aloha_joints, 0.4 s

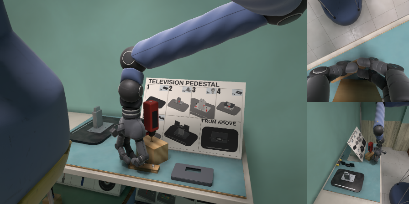R joints 83 40 -113 120 -67 -19 117, 569 -169 852, 2 2 -100, 64 77 3, 0, tips 0 -12 159, 15 8 160, -15 9 161. Torso joints 830. Base. Camera -116 -339 1290, 95 13 -29, 13 -99 -1
[1.457, 0.696, -1.975, 2.103, -1.173, -0.328, 2.050, 0.00, 0.000, -0.012, 0.159, 0.015, 0.008, 0.160, -0.015, 0.009, 0.161, 0.830, 0.000, 0.000, 0.000]

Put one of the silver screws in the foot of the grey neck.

[1.460, 0.696, -1.973, 2.105, -1.176, -0.324, 2.052, 0.00, 0.000, -0.010, 0.157, 0.015, 0.006, 0.159, -0.015, 0.006, 0.159, 0.830, 0.000, 0.000, 0.000]
